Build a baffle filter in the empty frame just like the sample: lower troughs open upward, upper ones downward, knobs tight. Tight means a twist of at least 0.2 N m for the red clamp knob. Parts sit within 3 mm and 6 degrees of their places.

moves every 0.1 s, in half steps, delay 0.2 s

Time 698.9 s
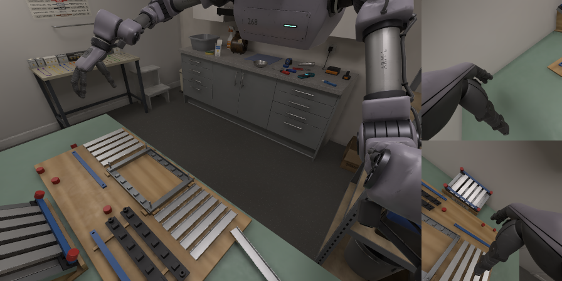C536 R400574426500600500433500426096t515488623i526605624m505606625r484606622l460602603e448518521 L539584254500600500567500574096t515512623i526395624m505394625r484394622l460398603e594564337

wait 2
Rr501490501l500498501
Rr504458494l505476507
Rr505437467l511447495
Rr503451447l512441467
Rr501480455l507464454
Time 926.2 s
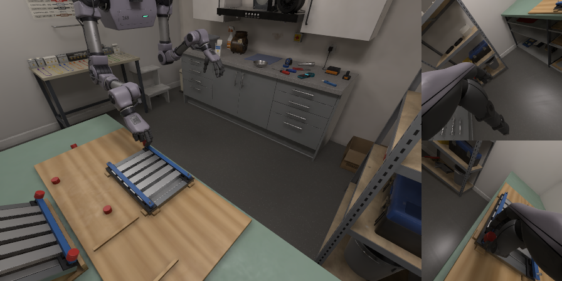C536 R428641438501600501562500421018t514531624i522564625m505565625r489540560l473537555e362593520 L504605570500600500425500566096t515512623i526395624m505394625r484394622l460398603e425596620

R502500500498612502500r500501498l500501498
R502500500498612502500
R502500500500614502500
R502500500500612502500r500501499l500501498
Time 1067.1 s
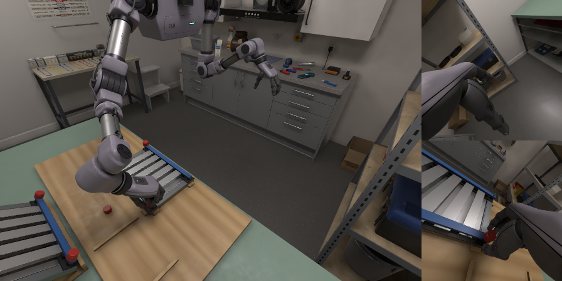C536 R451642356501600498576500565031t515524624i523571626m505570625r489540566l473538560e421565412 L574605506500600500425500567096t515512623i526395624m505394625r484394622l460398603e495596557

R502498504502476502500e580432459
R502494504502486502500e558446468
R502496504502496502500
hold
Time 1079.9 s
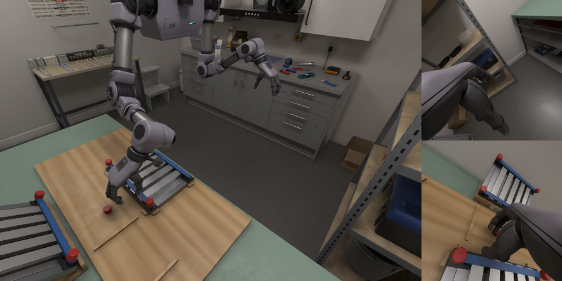C536 R433635357499600500422499437041t515519624i523575625m505575625r489540566l473538559e407586442 L574605506500600500426500567096t515512623i526395624m505394625r484394622l460398603e496596557

R444500500500466500500
R448500500500466500500
R452502498500466500500
R458510498500472500500
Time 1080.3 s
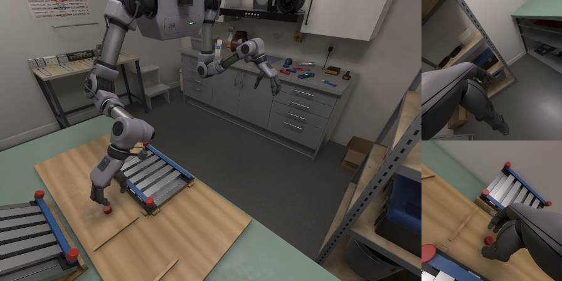C536 R421636357500600500441500419041t515519624i523575625m505575625r489540566l473538559e387579443 L574605506500600500426500567096t515512623i526395624m505394625r484394622l460398603e496596557

R466522500500478498500
R482534502
R494538500
R502526500500500500500
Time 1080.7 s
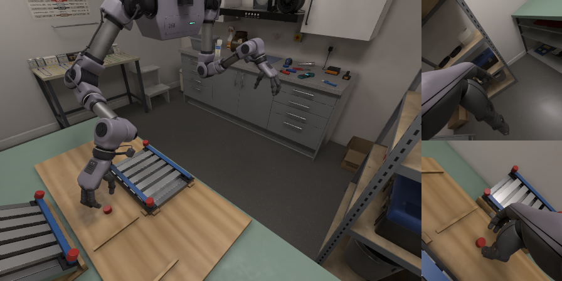C536 R414640357500600500455500411041t515519624i523575625m505575625r489540566l473538559e377573444 L574605506500600500426500567096t515512623i526395624m505394625r484394622l460398603e496596557

R500512500
hold
hold
hold
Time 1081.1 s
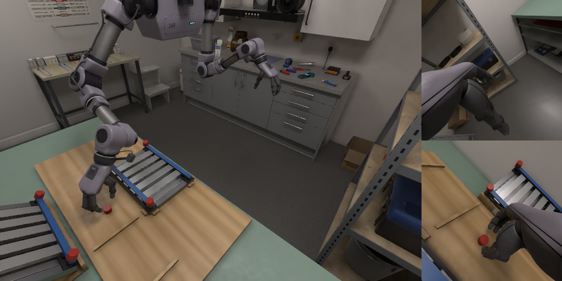C536 R414644357500600500455500411041t515519624i523575625m505575625r489540566l473538559e379575445 L574605506500600500426500567096t515512623i526395624m505394625r484394622l460398603e495596557

R500518496
R500536494
R500538498
R500530500
R500516500
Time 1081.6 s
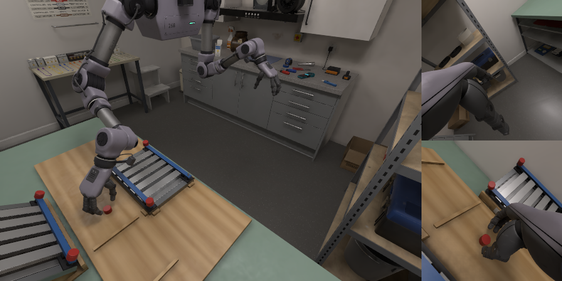C536 R414648356500600500455500411041t515519624i523575625m505575625r489540566l473538559e384578446 L574605506500600500426500567096t515512623i526395624m505394625r484394622l460398603e495596557

hold
hold
hold
Rt500503500i500496500m500497500
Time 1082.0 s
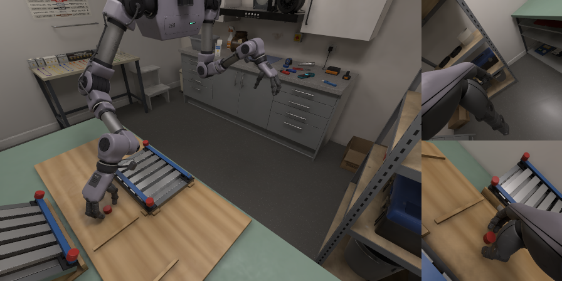C536 R414651356500600500455500411041t515519624i523575625m505575625r489540566l473538559e385579447 L574605506500600500426500567096t515512623i526395624m505394625r484394622l460398603e495596557

Rt500505500i500495500m500496500
Ri500495500m500496500
Rt500504500i500495500m500496500
Rt500503500i500495500m500496500
Rt500503500i499495500m500496500
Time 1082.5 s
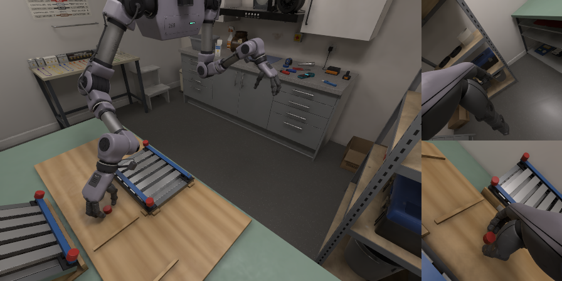C536 R414651356500600500455500411033t515523624i523570625m505571625r489540566l473538559e385579447 L574605506500600500426500567096t515512623i526395624m505394625r484394622l460398603e495596557

Rt500504500i499495500m500496500
Ri499494500m500496500
Rt500504500i499494500m500496500
Rt500499500i500499499m500496500
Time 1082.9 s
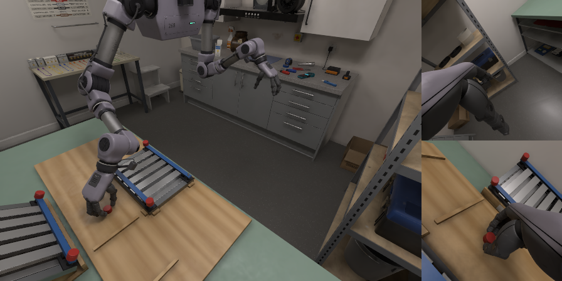C536 R414651356500600500455500411023t515527624i522564626m505565625r489540566l473538559e385579447 L574605506500600500426500567096t515512623i526395624m505394625r484394622l460398603e495596557

Rm500495500
Rt501507499i500495499m500499500
R498490500t501513497i499492499m500498498r500500497l500500498
R498470500t501511498i499494499m500499499
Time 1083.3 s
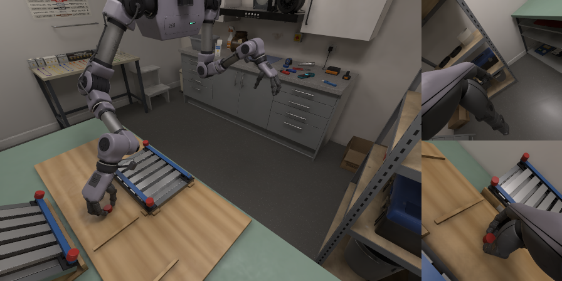C536 R414651356500600500455500411021t515525625i522562625m505562626r489540566l473538559e385579447 L574605506500600500426500567096t515512623i526395624m505394625r484394622l460398603e495596557

R502444500t501510497i499493498m500497498r500500497l500500497
R504424502t502511498r500500497
R512428506500494500500t502511497m500496498l500500498
R522452510500482500500t502513497i499492497m500495498r500500497l500500498
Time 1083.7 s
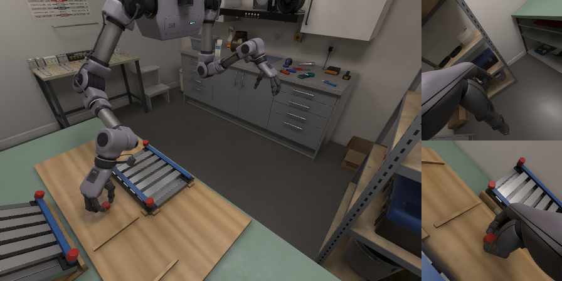C536 R414643356500600500455500411019t514528624i522561626m505563625r489540562l473538557e378573444 L574605506500600500426500567096t515512623i526395624m505394625r484394622l460398603e496596557

R534476516500472500500t502514496i499491497r500501497l500500498
R538492520500466500500l500501498
R544498520500464500500r500501498l500501498
R544500522502464500500r500501498l500501498
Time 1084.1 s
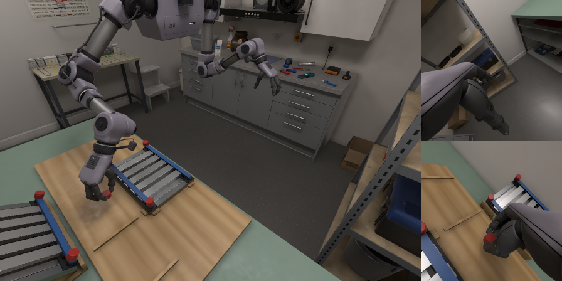C536 R419634358500600499466499406018t515528624i522561626m505562625r488541559l473538554e373569443 L574605506500600500426500567096t515512623i526395624m505394625r484394622l460398603e496596557

R548498522502462500500i499490497l500501498
R546500522500464500500r500501499
R544500522500464498500l500501499
R546500522500464498500
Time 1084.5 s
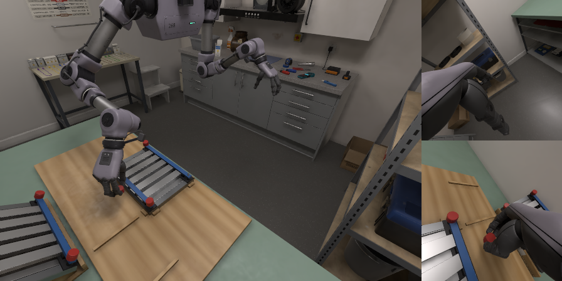C536 R430633363499600500496500400018t515528624i522561626m505562625r488542556l472540551e374572447 L574605506500600500426500567096t515512623i526395624m505394625r484394622l460398603e495596557

R546500522500464500500
R548500522500464500500
R546500522500464498500
R546500522500462498500
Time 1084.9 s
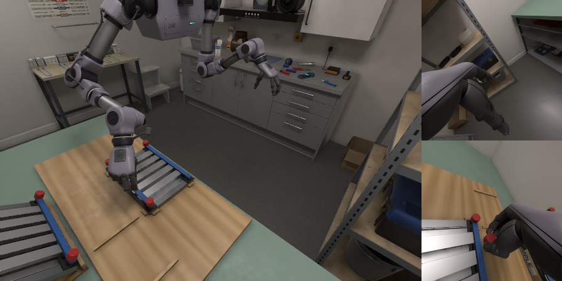C536 R439633368500600499520499402018t515528624i522561626m505562625r488543556l472540551e375574449 L574605506500600500426500567096t515512623i526395624m505394625r484394622l460398603e495596557

R544500522500464500500
R546500522502464500500
R546500522502464500500
R546498520500464500500
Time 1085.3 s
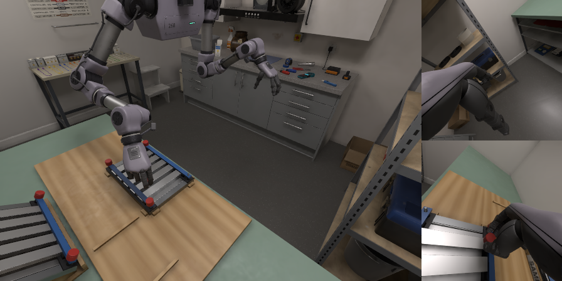C536 R450633373500600499549499413018t515528624i522561626m505562625r488543556l472540551e379577451 L574605506500600500426500567096t515512623i526395624m505394625r484394622l460398603e495596557

R546498522500464500500
R546500522500462500500
R546500522502462498500
R544500522502464500500
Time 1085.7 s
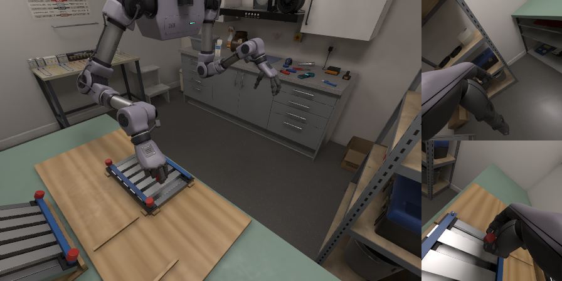C536 R460633378500600499571500430018t515528624i522561626m505562625r488543556l472540551e384581451 L574605506500600500426500567096t515512623i526395624m505394625r484394622l460398603e495596557

R546500522500464500500
R546500522500464500500
R544500522502464500500
R546500522502464500500
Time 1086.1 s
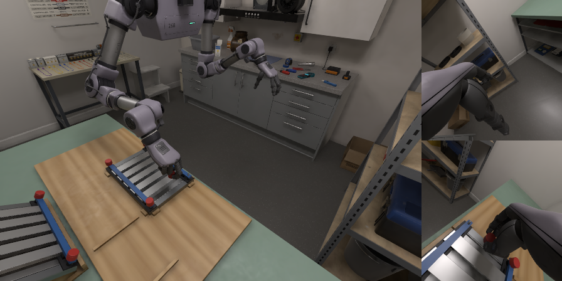C536 R469633382500600499586500449018t515528624i522561626m505562625r488543556l472540551e390583451 L574605506500600500426500567096t515512623i526395624m505394625r484394622l460398603e495596557

R542502518500468500500
R530508514500476500500
R516510508500486500500
R506508504
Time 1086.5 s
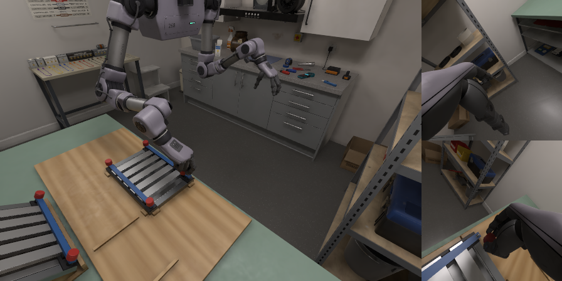C536 R479634387500600499597500475018t515528624i522561626m505562625r488543556l472540551e401587450 L574605506500600500426500567096t515512623i526395624m505394625r484394622l460398603e495596557

hold
hold
hold
hold
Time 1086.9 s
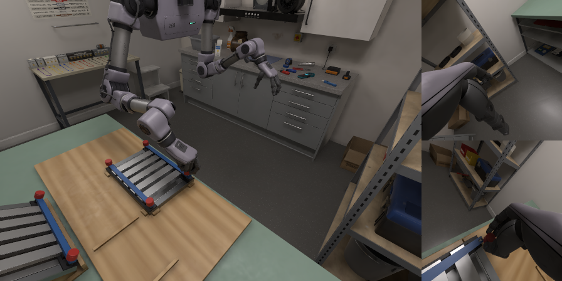C536 R481635387500600500598500479018t515528624i522561626m505562625r488543556l472540551e402588450 L574605506500600500426500567096t515512623i526395624m505394625r484394622l460398603e495596557

R502508508510500494500
R502516516518500488500t501514496i499489496m500496499
R500516512512500492500
R500512506
R502508502
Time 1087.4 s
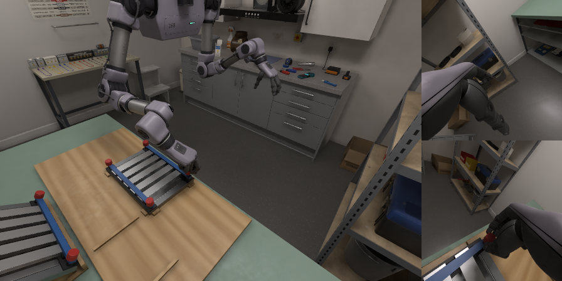C536 R481637390505600507598497479018t514528624i522560626m505563625r488543556l472540551e400587449 L574605506500600500426500567096t515512623i526395624m505394625r484394622l460398603e496596557

R500508500
hold
R500502500
hold
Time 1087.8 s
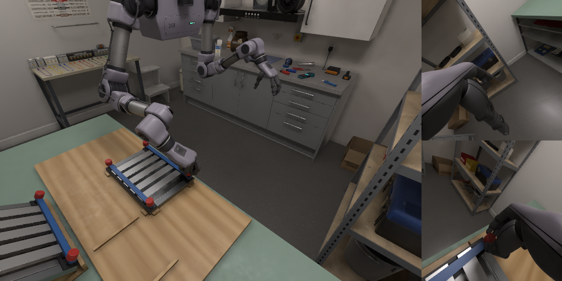C536 R481639390505600508598497479018t514528624i522560626m505563625r488543556l472540551e401587449 L574605506500600500426500567096t515512623i526395624m505394625r484394622l460398603e495596557

hold
R500502500t503509498i499492497m500498499
R500504500
R500504500t503510498
R500504500t502510498m500498500
R500504500
